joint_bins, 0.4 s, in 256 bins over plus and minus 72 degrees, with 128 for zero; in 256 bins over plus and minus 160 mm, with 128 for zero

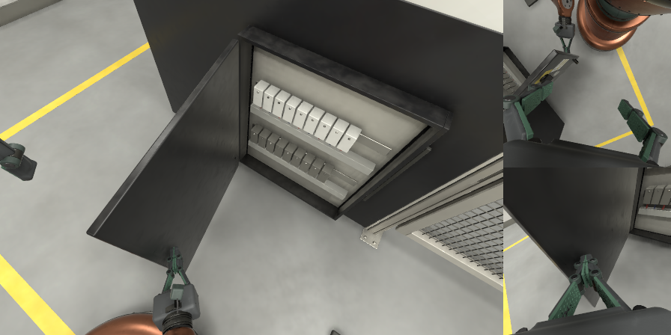R joints -3 45 -62 94 -84 -50 -55, 380 -216 368, 87 11 -47, 13 -99 0, 0. L joints 99 30 -57 130 98 -104 121, 427 -64 806, 0 0 -100, 0 100 0, 138. Torso joints 161. Camera 238 -379 1080, 48 -13 -87, -19 -98 5

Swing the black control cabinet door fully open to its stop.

138 109 130 128 147 129 99 1 128 128 128 128 128 128 128 255 128
